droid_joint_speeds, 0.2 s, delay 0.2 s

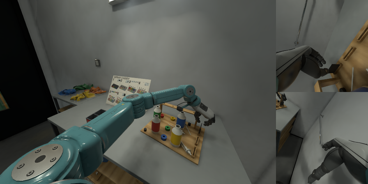R joints 32 88 48 121 104 -115 33, 333 -413 311, 0 0 -100, 100 0 0, 96, tips 15 -12 123, 21 106 124, 4 106 125. L joints 101 34 -77 58 100 -59 -64, 733 229 99, 40 12 -91, -28 96 0, 16, tips 16 -31 124, 21 -62 125, 4 -63 125. Torso joints 179. Base. Head 55 21. Camera 179 77 451, 53 77 -35, 82 -57 0

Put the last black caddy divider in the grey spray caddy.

[0.00, 0.00, 0.00, 0.00, 0.00, 0.00, 0.00, 0.00, 0.000, 0.000, 0.000, 0.000, 0.000, 0.000, 0.000, 0.000, 0.000, -0.14, -0.11, 0.06, -0.26, 0.05, 0.05, -0.22, 0.82, 0.000, 0.000, 0.000, 0.000, 0.000, 0.000, 0.000, 0.000, 0.000, 0.000, 0.000, 0.000, 0.00, 0.00, 0.00]
